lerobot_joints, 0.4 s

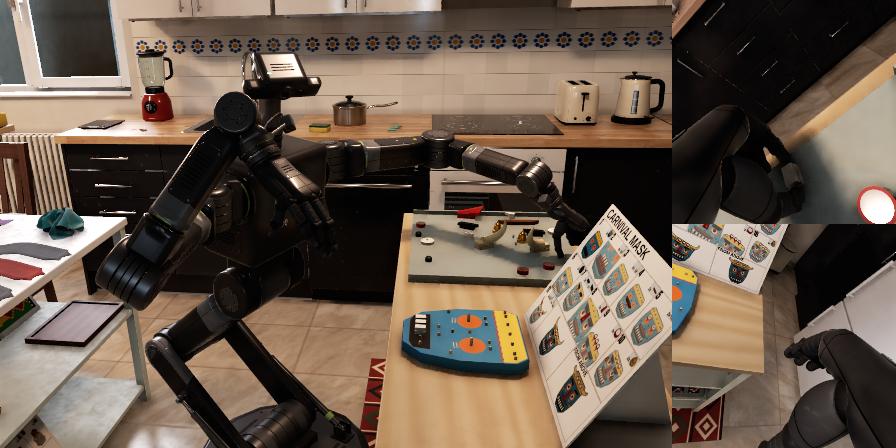R joints 89 67 -28 118 -96 115 -139, 380 -350 291, 0 0 -100, 100 0 0, 96, tips 15 -12 123, 21 106 124, 4 106 125, -13 107 122, -28 104 102. L joints 97 56 -97 70 67 -55 45, 633 450 27, 0 1 -100, -93 -37 0, 16, tips 15 -25 124, 16 -69 125, 7 -43 74, -10 -40 66, -21 -39 60. Torso joints 218. Base. Camera 953 -1075 651, -54 77 -34, 83 56 -3
{"right_j1.pos": 89.1, "right_j2.pos": 66.8, "right_j3.pos": -28.0, "right_j4.pos": 117.9, "right_j5.pos": -95.9, "right_j6.pos": 115.1, "right_j7.pos": -139.4, "right_grip.pos": 100, "right_thumb_x.pos": 14.9, "right_thumb_y.pos": -12.0, "right_thumb_z.pos": 123.1, "right_index_x.pos": 21.1, "right_index_y.pos": 105.6, "right_index_z.pos": 124.2, "right_middle_x.pos": 3.9, "right_middle_y.pos": 106.2, "right_middle_z.pos": 125.3, "right_ring_x.pos": -12.5, "right_ring_y.pos": 106.7, "right_ring_z.pos": 121.6, "right_little_x.pos": -28.2, "right_little_y.pos": 104.4, "right_little_z.pos": 102.2, "left_j1.pos": 96.7, "left_j2.pos": 56.4, "left_j3.pos": -97.5, "left_j4.pos": 70.5, "left_j5.pos": 67.4, "left_j6.pos": -54.6, "left_j7.pos": 44.9, "left_grip.pos": 16, "left_thumb_x.pos": 15.1, "left_thumb_y.pos": -25.4, "left_thumb_z.pos": 124.4, "left_index_x.pos": 15.5, "left_index_y.pos": -68.7, "left_index_z.pos": 125.2, "left_middle_x.pos": 6.5, "left_middle_y.pos": -43.4, "left_middle_z.pos": 74.4, "left_ring_x.pos": -9.9, "left_ring_y.pos": -40.0, "left_ring_z.pos": 66.2, "left_little_x.pos": -21.1, "left_little_y.pos": -38.7, "left_little_z.pos": 60.0, "t1.pos": 217.9, "forward.pos": 0.0, "left.pos": 0.0, "turn_left.pos": 0.0}

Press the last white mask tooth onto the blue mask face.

{"right_j1.pos": 89.1, "right_j2.pos": 66.8, "right_j3.pos": -28.0, "right_j4.pos": 117.9, "right_j5.pos": -95.9, "right_j6.pos": 115.1, "right_j7.pos": -139.4, "right_grip.pos": 100, "right_thumb_x.pos": 14.9, "right_thumb_y.pos": -11.9, "right_thumb_z.pos": 123.1, "right_index_x.pos": 21.1, "right_index_y.pos": 105.6, "right_index_z.pos": 124.2, "right_middle_x.pos": 3.9, "right_middle_y.pos": 106.2, "right_middle_z.pos": 125.3, "right_ring_x.pos": -12.6, "right_ring_y.pos": 106.7, "right_ring_z.pos": 121.6, "right_little_x.pos": -28.2, "right_little_y.pos": 104.3, "right_little_z.pos": 102.2, "left_j1.pos": 96.5, "left_j2.pos": 56.4, "left_j3.pos": -97.3, "left_j4.pos": 70.3, "left_j5.pos": 67.8, "left_j6.pos": -54.4, "left_j7.pos": 44.7, "left_grip.pos": 5, "left_thumb_x.pos": 15.2, "left_thumb_y.pos": -31.8, "left_thumb_z.pos": 124.4, "left_index_x.pos": 15.6, "left_index_y.pos": -63.1, "left_index_z.pos": 125.4, "left_middle_x.pos": 6.1, "left_middle_y.pos": -43.5, "left_middle_z.pos": 74.1, "left_ring_x.pos": -10.0, "left_ring_y.pos": -40.0, "left_ring_z.pos": 65.9, "left_little_x.pos": -20.8, "left_little_y.pos": -38.6, "left_little_z.pos": 60.0, "t1.pos": 217.9, "forward.pos": 0.0, "left.pos": 0.0, "turn_left.pos": 0.0}
